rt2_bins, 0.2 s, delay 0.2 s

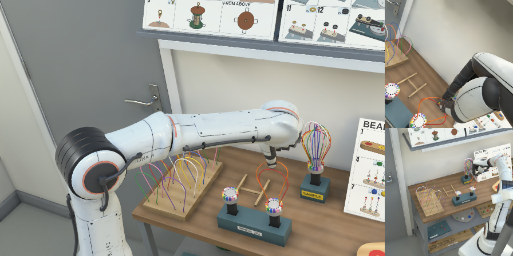R 502 -313 276, 13 2 -99, 99 -1 13, 0, tips 21 55 176, 23 75 179, 9 62 97, -14 58 87, -30 57 79. Base. Camera -477 -362 1098, 79 21 -57, 15 -98 -14

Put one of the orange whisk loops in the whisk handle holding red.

0 129 128 126 128 128 128 255 128 128 128 128 128 128 128 128 128 128 128 128 128 128 128 128 128 128
